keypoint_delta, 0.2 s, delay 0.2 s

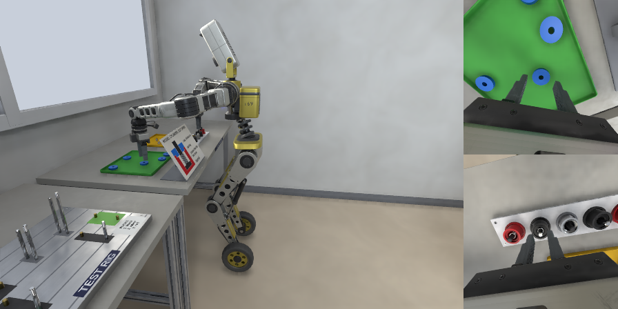R -219 371 1565, 0 100 0, -10 0 -99, 26. L -425 400 1080, 0 100 0, 60 0 -80, 52. Base. Camera 449, 0 34 94, 100 0 0

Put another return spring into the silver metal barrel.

R490498495499499500500499500
